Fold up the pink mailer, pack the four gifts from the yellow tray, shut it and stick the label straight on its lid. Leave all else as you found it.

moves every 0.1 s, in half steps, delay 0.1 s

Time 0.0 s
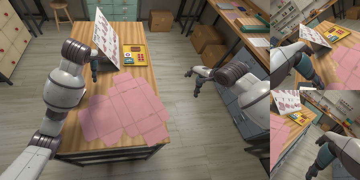C556 R593655362500600500490500600119t521487652i530630654m506630655e655602236 L454648377500600500510500400119t521514652i530370654m506370654e410671281

hold
R495500497500498500500 L496502495500502500500
R488498493500494500500 L489502484500504500500e472500491
R471498486500490500500 L478502469500510500500e439498482
R452494477500484500500 L463500452500516500500e425500470
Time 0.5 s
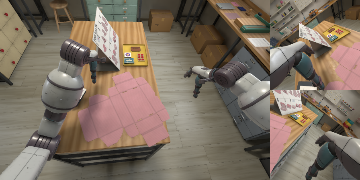C556 R592655361500600500488500599119t521487652i530630654m506630655e655602236 L453649375500600500508500400119t521514652i530370654m506370654e408671280

R439494470500480500500 L453502439500522500500
R436494466500476500500 L448502434499524498500
R436498465500476500500 L449504433498524499500
R434500467498476501500 L452504435498524499500
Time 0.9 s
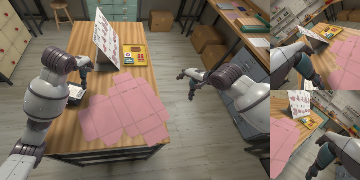C556 R580654355500600500474500597119t521487652i530630654m506630655e655602236 L444649364500600501493501400119t521514652i530370654m506370654e394673272

R432498468498476501500 L451504433498524501500
R431498470498476501500 L447504432498524501500e435508440
R432496468500478500500 L447502432498524499500e411490438
R431496464498478501500 L448502434498524499500e398476436
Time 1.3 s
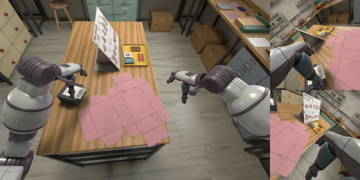C556 R567653349500600500458500591119t521487652i530630654m506630655e653607238 L434650350499600501477501403119t521514652i530370654m506370654e383675261

R435496463498476501500 L448502434498522499500e390464430
R434498465498476501500 L450504435499524498500e405470425
R436500466501476502500 L449504433499524498500
R434502465501476502500 L451504431498524499500
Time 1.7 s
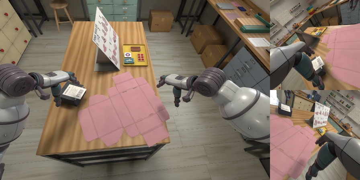C556 R553652341500600500444500583119t521487652i530630654m506630655e651613242 L424650337499600501461501408119t521514652i530370654m506370654e363670247

R436498466500476500500 L451502431498522499500
R434496467498478501500 L451504437498522499500
R444498472498482501500 L458504450498518499500
R459498481498488501500 L472500467498514501500
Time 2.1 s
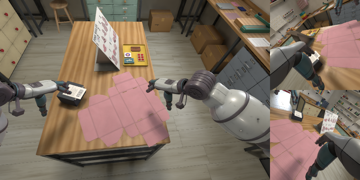C556 R540652334500600501432499573119t521487652i530630654m506630655e647620247 L415651324500600501447501415119t521514652i530370654m506370654e352668232

R478500490498492501500 L486500481
hold
L499500498
hold
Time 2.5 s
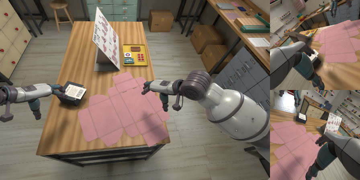C556 R536652333500600500428500570119t521487652i530630654m506630655e645624250 L412651321500600500444500417119t521514652i530370654m506370654e349666226

hold
hold
B500499501
B499497502
B499494504
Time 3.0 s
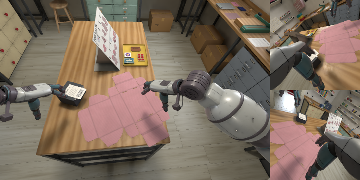C556 R536652333500600500428500570119t521487652i530630654m506630655e645624250 L412651321500600500444500417119t521514652i530370654m506370654e349666226

L502500499 B498491506
B498489508
B497487509
B497485510
